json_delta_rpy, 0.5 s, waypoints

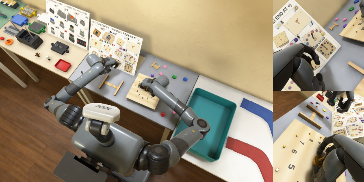R 526 54 42, 0 -2 -100, 16 99 -2, 18, tips 17 22 108, 26 70 109, 6 44 75, -13 40 67. L 529 331 109, 0 0 -100, -96 27 0, 12, tips 17 -27 107, 26 -66 109, 6 -44 75, -13 -40 67. Base. Camera -41 -221 1283, 38 24 -89, 48 -88 -4

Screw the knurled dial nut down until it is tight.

{"right": {"position": {"x": -0.7, "y": 1.8, "z": 1.9}, "rotation": {"roll": 0.7, "pitch": 0.2, "yaw": 5.7}, "grip": 0.15, "thumb": {"thumb_x": 0.0, "thumb_y": 4.9, "thumb_z": 0.0}, "index": {"index_x": 0.0, "index_y": -4.9, "index_z": 0.1}, "middle": {"middle_x": 0.0, "middle_y": 0.0, "middle_z": 0.1}, "ring": {"ring_x": -0.1, "ring_y": 0.0, "ring_z": 0.1}}, "left": {"position": {"x": 0.0, "y": -0.1, "z": 0.1}, "thumb": {"thumb_x": 0.1, "thumb_y": 0.1, "thumb_z": 0.0}, "index": {"index_x": 0.2, "index_y": -0.1, "index_z": 0.1}, "middle": {"middle_x": 0.0, "middle_y": 0.2, "middle_z": 0.3}, "ring": {"ring_x": -0.1, "ring_y": 0.5, "ring_z": 0.2}}}
